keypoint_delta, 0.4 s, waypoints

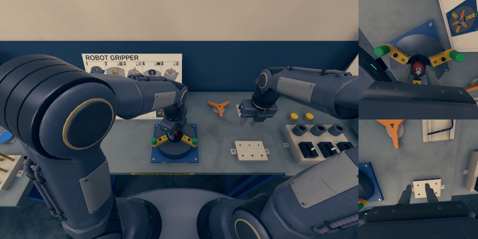R 271 523 351, 0 100 0, 100 0 -1, 35. L -19 555 331, 0 100 0, 50 0 86, 38. Base. Head 0 54. Camera 645, 0 81 58, 100 0 0

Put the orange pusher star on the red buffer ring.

R494492514 L496476500504501503500501495 B500500500
